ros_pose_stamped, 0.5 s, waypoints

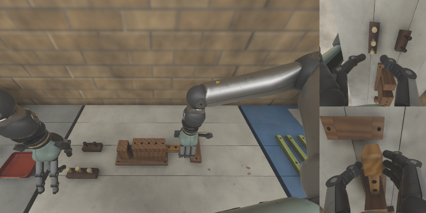R 404 -178 94, -2 1 -100, -98 18 2, 45, tips 0 -32 145, 23 30 147, 0 30 147, -23 30 147. L 397 305 174, 0 -1 -100, 98 -17 0, 30, tips 0 25 145, 23 -103 129, 0 -23 146, -23 -103 129. Base. Camera 134 -12 687, 68 -12 -72, -17 -99 0
right_pose: {position: {x: 0.4045, y: -0.1784, z: 0.0943}, orientation: {x: 0.642, y: -0.767, z: -0.010, w: 0.002}}
right_gripper: {position: 0.0447}
right_thumb: {thumb_x: 0.0000, thumb_y: -0.0321, thumb_z: 0.1449}
right_index: {index_x: 0.0230, index_y: 0.0297, index_z: 0.1468}
right_middle: {middle_x: 0.0000, middle_y: 0.0302, middle_z: 0.1470}
right_ring: {ring_x: -0.0230, ring_y: 0.0301, ring_z: 0.1469}
left_pose: {position: {x: 0.3973, y: 0.3050, z: 0.1744}, orientation: {x: 0.766, y: 0.643, z: -0.003, w: 0.001}}
left_gripper: {position: 0.0303}
left_thumb: {thumb_x: 0.0000, thumb_y: 0.0251, thumb_z: 0.1447}
left_index: {index_x: 0.0230, index_y: -0.1025, index_z: 0.1289}
left_middle: {middle_x: 0.0000, middle_y: -0.0230, middle_z: 0.1463}
left_ring: {ring_x: -0.0230, ring_y: -0.1025, ring_z: 0.1289}
base: {forward: 0.0000, left: 0.0000, turn_left: 0.000}

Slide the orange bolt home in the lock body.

right_pose: {position: {x: 0.4029, y: -0.2641, z: 0.0957}, orientation: {x: 0.642, y: -0.766, z: -0.002, w: -0.002}}
right_gripper: {position: 0.0446}
right_thumb: {thumb_x: 0.0000, thumb_y: -0.0319, thumb_z: 0.1450}
right_index: {index_x: 0.0230, index_y: 0.0296, index_z: 0.1468}
right_middle: {middle_x: 0.0000, middle_y: 0.0303, middle_z: 0.1470}
right_ring: {ring_x: -0.0230, ring_y: 0.0302, ring_z: 0.1469}
left_pose: {position: {x: 0.3970, y: 0.3042, z: 0.1743}, orientation: {x: 0.766, y: 0.643, z: -0.003, w: 0.001}}
left_gripper: {position: 0.0305}
left_thumb: {thumb_x: 0.0000, thumb_y: 0.0246, thumb_z: 0.1446}
left_index: {index_x: 0.0230, index_y: -0.1020, index_z: 0.1293}
left_middle: {middle_x: 0.0000, middle_y: -0.0231, middle_z: 0.1459}
left_ring: {ring_x: -0.0230, ring_y: -0.1020, ring_z: 0.1293}
base: {forward: 0.0001, left: -0.0001, turn_left: 0.000}
